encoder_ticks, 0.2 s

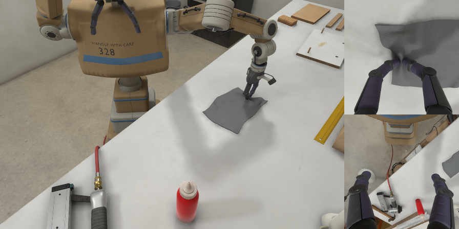R joints 166 -14 -131 58 23 100 163, 283 25 1204, 0 0 -100, 0 100 0, 126, tips 0 -74 146, 0 74 147. L joints 123 11 104 106 62 23 -79, 276 558 869, 0 0 -100, 64 -77 0, 1, tips 0 9 147, 0 -9 148. Torso joints 397. Camera 1035 155 1569, -69 5 -72, 8 100 0
3933,1884,552,2712,2312,3188,3901,126,0,-74,146,0,74,147,3452,2168,3234,3257,2758,2307,1151,1,0,9,147,0,-9,148,397

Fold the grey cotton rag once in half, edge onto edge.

3932,1884,553,2711,2311,3189,3901,126,0,-74,146,0,74,147,3450,2168,3236,3257,2757,2305,1152,0,0,-18,131,0,28,124,397
